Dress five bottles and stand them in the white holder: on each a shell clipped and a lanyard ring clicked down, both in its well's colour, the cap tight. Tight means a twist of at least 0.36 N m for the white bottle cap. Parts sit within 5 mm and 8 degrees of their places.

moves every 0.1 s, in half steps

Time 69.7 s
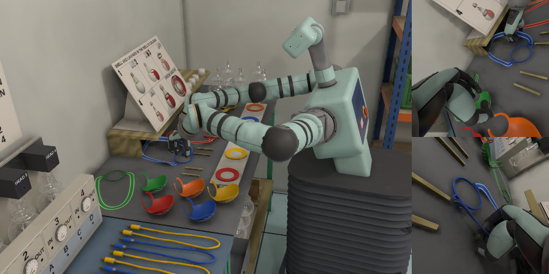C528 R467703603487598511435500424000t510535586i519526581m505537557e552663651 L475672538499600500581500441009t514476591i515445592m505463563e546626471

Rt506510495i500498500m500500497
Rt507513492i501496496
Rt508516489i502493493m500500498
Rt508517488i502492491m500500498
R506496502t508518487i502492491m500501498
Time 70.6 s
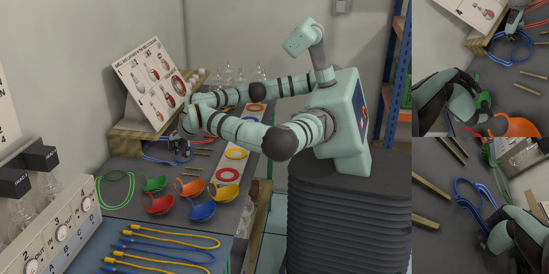C528 R468703603487598511435500424000t512545582i521519574m505538553e552663651 L475672538499600500581500441009t514476591i515445592m505463563e546626471

hold
Rt506508494i499502504
Rt506509492i499501500
Rt507511490i500500498
Ri500500499
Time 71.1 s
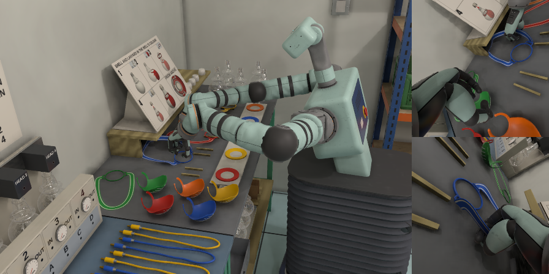C528 R468703603487598511435500424000t512547583i521520576m505538553e552663651 L475672538499600500581500441009t514476591i515445592m505463563e546626471

Rt507510491i500500501
hold
hold
Ri500499500
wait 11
R508486504
R513478509
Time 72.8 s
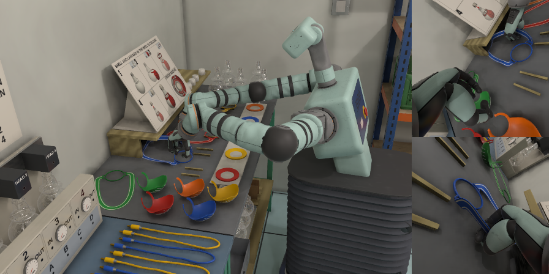C528 R468702603487598511435500424000t511548583i520520577m505538553e552663652 L475673538499600500581500441009t514476591i515445592m505463563e546626471

R515478511
R513480513
R515482517496506498500
R519486523494512496500
